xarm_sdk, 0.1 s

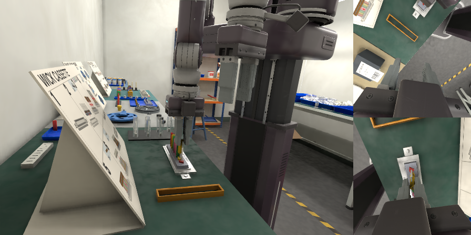R 261 26 83, 0 0 -100, 93 -37 0, 13. L 267 192 232, 0 0 -100, -100 -8 0, 50. Base. Camera 607 459 284, -58 -78 -24, -81 58 6
right.set_servo_cartesian([261.0, 26.5, 82.6, 180.0, 0.0, 68.2])
right.set_gripper_position(121)
left.set_servo_cartesian([267.0, 192.3, 232.0, -179.9, 0.0, -85.3])
left.set_gripper_position(454)
base.move(0.0, 0.0, 0.0)

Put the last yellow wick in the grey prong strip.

right.set_servo_cartesian([260.8, 26.6, 72.0, 179.9, -0.1, 68.2])
right.set_gripper_position(87)
left.set_servo_cartesian([267.0, 192.2, 232.0, -179.9, 0.1, -85.3])
